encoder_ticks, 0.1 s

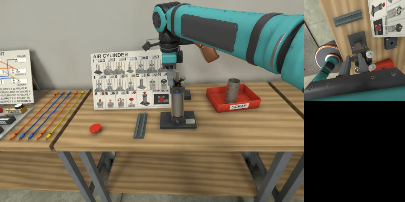R joints -19 -6 94 0 92 125, 564 169 226, 0 0 -100, 96 -28 0, 22. Base. Camera -18 317 539, 83 -10 -56, -17 -98 -9
1836,1980,3117,2048,3094,3471,22,0,0,2048

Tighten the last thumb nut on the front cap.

1835,1982,3115,2048,3094,3327,32,0,0,2048
